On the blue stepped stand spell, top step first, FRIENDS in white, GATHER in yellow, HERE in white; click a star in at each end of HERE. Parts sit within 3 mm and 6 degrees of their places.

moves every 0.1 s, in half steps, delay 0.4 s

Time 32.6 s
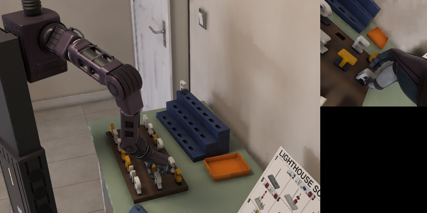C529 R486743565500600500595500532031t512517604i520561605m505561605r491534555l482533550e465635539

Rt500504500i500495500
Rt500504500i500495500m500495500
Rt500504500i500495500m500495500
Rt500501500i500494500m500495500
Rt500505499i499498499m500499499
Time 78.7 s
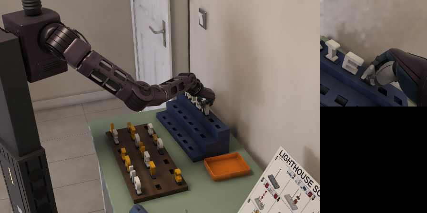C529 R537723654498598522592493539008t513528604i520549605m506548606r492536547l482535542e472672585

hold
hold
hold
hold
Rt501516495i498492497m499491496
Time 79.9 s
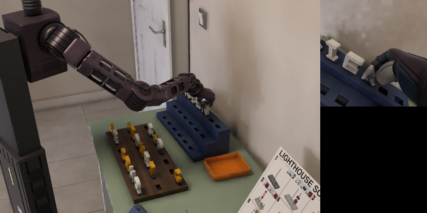C529 R537723654498598522592493539011t513526605i520550605m506550606r492536547l482535542e472672586

Rl500499502
Rr500498503l501498503
Rm499500500r500498503l500499502
Rr500499503l501499502
hold
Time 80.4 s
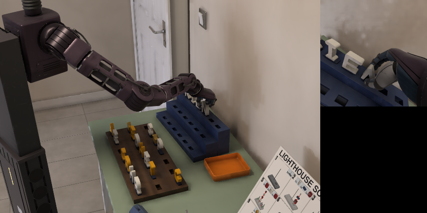C529 R537723654498598522592493539031t513517605i520561605m506561605r492535551l482534546e472672586

Rl500500501
Rr500501501
Rl500500501
hold
R496498501
Rl500501501
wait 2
R498488499
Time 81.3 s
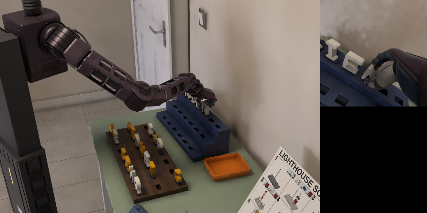C529 R537723654498598522592493539031t513518605i520561605m505561605r492534555l482532549e472672586

R498474499
R497462501
R497454501
R492454498
R485460495
R474472490
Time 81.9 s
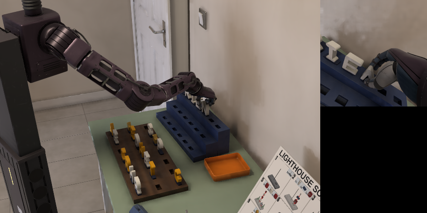C529 R536721654498598522592493539031t513518605i520561605m505561605r492534555l482533550e472672585

R460484487
R446498485497502501500
R434510483
R423520480497502501500
R414524479498502499500
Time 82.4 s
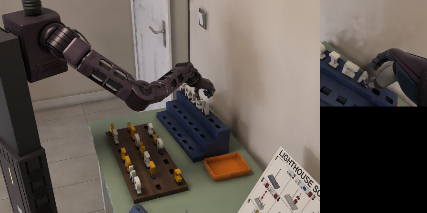C529 R534711653499598522592492539031t513518605i520561605m505561605r492534555l482533550e473669580

R413526477498502499500
R415528477497504501500
R416528475496504501500e467510460
R416526473
R415526471496502501500
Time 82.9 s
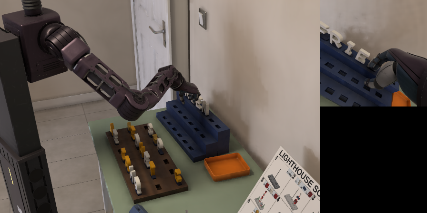C529 R517714648499598520592493538031t513518605i520561605m505561605r492534555l482533550e466673569

R412526472496504501500
R412528474
R416528475498504499500
R422528475
R425528478497502501500e459510478
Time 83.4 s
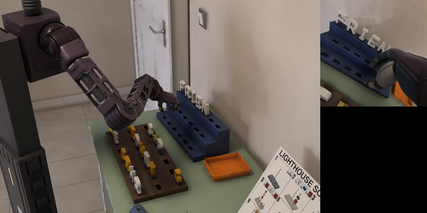C529 R497720642500598518593494535031t513518605i520561605m505561605r492534555l482533550e456677559

R433532481497502501500
R444538484
R459542491
R472542495498500499500
R485538500
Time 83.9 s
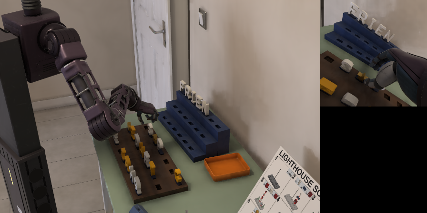C529 R473728634500599516594494532031t513518605i520561605m505561605r492534555l482533550e444680552

R493534502
R497528501
R499520502
R499510502
R499504502
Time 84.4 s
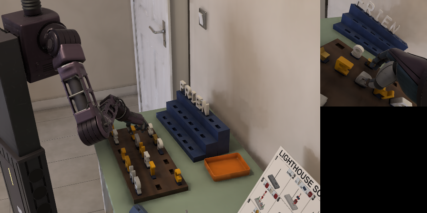C529 R464738631501599515595494532031t513518605i520561605m505561605r492534555l482533550e435684551

hold
hold
hold
hold
R501500503
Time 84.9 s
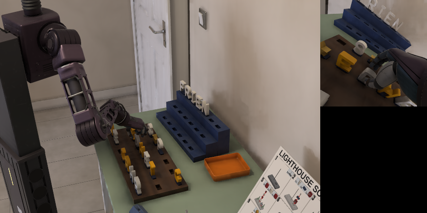C529 R463743631501599515595495532031t513518605i520561605m505561605r492534555l482533550e433685552

hold
R501500503
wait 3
Rt500505500i500495500m500496500
hold
Rt500505500i500495500m500496500
Rt500505500i500495500m500496500
Rt500504500i500495500m500496500
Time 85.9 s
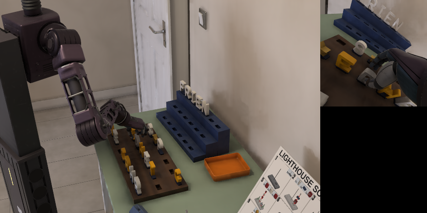C529 R464743631501599515595495532031t513518605i520561605m505561605r492534555l482533550e434685552

Rt500504500i500495500m500496500
Rt500505500i500495500m500496500
Rt500505500i500495500m500496500
Rt499500500i500499500m500496501
Rt500500499m500496500
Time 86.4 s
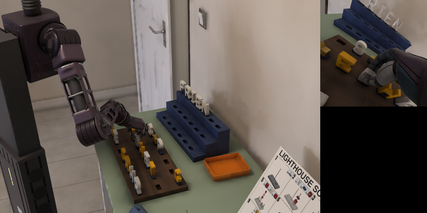C529 R464743631501599515595495532018t513524605i520554605m505556605r492534555l482533550e434685552

Rt500507498i499496499m500499499
Rt501516495i498492497m500496497r500500498l500500498
Rt502524492i498488496m500493496
Rt503524490i498487495m500490495r500500497l501500498
Rl501500498
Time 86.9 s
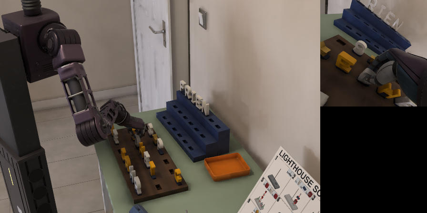C529 R464743631501599515595495532012t513526605i521550606m505551606r492534555l482533550e434685552

R499498502t503522491i497487495r500500498
R499494502r500500498l500500498e509496499
R499484502t503522491r500500498l500500498
R499474504
R499462502t504522491r500500498l500500498
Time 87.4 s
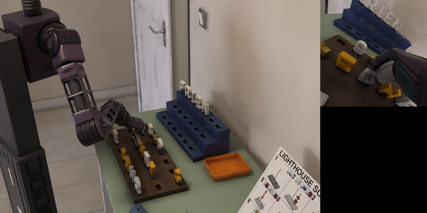C529 R464743631501599515595495532008t512529604i521549606m506551605r492534553l483533548e434685552

R499448502
R500438500
R501434498r500501498l500501499
R510438501e530480493
R522446503
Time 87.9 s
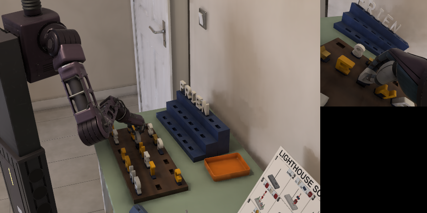C529 R464737632501599515595494531008t512529604i521549606m506551605r492534550l482533545e436684551

R542460507500498500500
R560472509r499501499l500501499
R577480508500498500500
R587484509500498500500
R596484509500496500500
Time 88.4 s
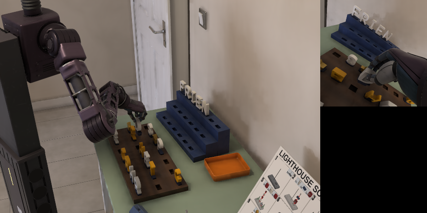C529 R465723631501599515595494532008t513529604i521549606m506551605r492535548l482534544e442679549

R597484512
R599484512500498500500
R599484511500498500500
R596484507501498498500
R596484507501496498500t505522491m499490495r500501500
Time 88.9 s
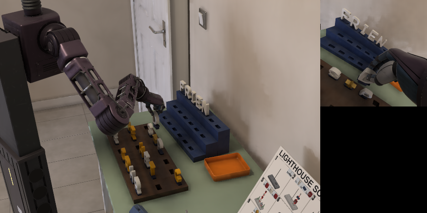C529 R486716633500599515594495534008t513529604i521549606m506551605r491536547l482535543e453673551

R593486511
R587486511
R580488511
R572492512499498497500
R562496516
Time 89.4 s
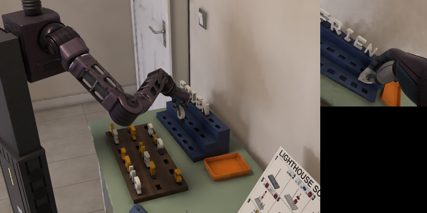C529 R512712635499599515593495536008t513529605i521549606m506551605r491536547l482535543e463669558

R553500517
R543504518500500500500
R533506515
R524510512
R512512508
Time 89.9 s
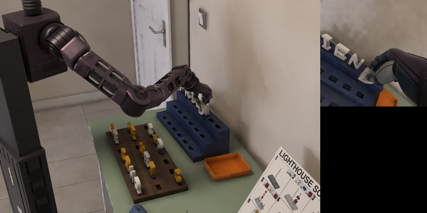C529 R532710638499599515592495538008t514529605i521549606m506550604r491536547l482535543e471667569

R503510503
hold
hold
hold
hold
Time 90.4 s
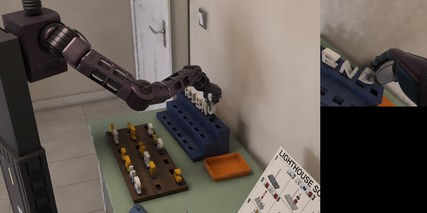C529 R542712641499599515592495538008t514529605i521549606m506550604r491536547l482535543e474667578

hold
R496498499
hold
hold
R496498501
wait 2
